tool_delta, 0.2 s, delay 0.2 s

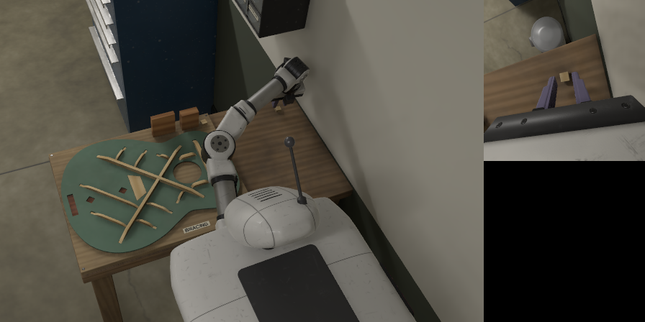R 229 1383 1351, -9 95 29, 96 0 30, 29. Base. Camera 1404, 6 78 62, 100 -7 0

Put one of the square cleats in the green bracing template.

R499500504
